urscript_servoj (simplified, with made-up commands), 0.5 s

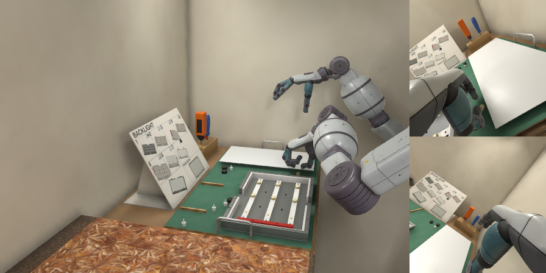R joints 18 31 29 124 46 -82 -6, 585 -481 275, 38 3 -93, 92 8 38, 119, tips 21 -14 152, 30 130 154, 6 130 155. L joints 54 -2 -76 97 7 -100 77, 527 -289 41, 0 0 -100, -100 0 0, 7, tips 24 -38 133, 26 -78 135, 8 -54 93. Torso joints 554. Base. Camera 444 1195 599, 30 -91 -28, -95 -31 -1
right: servoj([0.3058, 0.5420, 0.5037, 2.1707, 0.8021, -1.4313, -0.1090])
right: rq_move(0)
right: set_thumb([0.021, -0.014, 0.152])
right: set_index([0.030, 0.130, 0.154])
right: set_middle([0.006, 0.130, 0.155])
left: servoj([0.9503, -0.0303, -1.3326, 1.6848, 0.1154, -1.7414, 1.3522])
left: rq_move(240)
left: set_thumb([0.024, -0.038, 0.133])
left: set_index([0.026, -0.078, 0.135])
left: set_middle([0.008, -0.054, 0.093])
set_torso([0.554])
set_base([0.000, 0.000, 0.0000])

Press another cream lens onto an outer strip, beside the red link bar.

right: servoj([0.3050, 0.5419, 0.5049, 2.1704, 0.8031, -1.4311, -0.1097])
right: set_thumb([0.021, -0.013, 0.152])
left: servoj([0.9300, -0.0251, -1.3433, 1.6595, 0.0970, -1.7047, 1.3567])
left: set_index([0.027, -0.077, 0.135])
